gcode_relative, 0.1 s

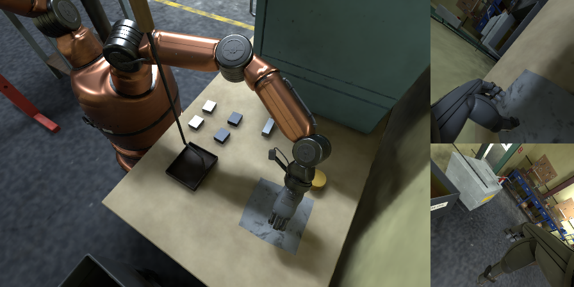R 594 20 298, 0 0 -100, 100 0 0, 81, tips 13 -10 103, 18 89 104, 3 90 105, -11 90 102. L 151 750 51, 0 0 -100, -100 -8 0, 47, tips 12 -10 104, 18 -69 105, 3 -69 105, -10 -70 102. Camera 381 750 717, -42 -35 -84, -55 83 -7

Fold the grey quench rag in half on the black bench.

T1 G91 G1 X0.0 Y-0.1 Z0.0
T2 G91 G1 X13.2 Y1.6 Z-5.8 A0.0 B0.0 C0.0 S47.4
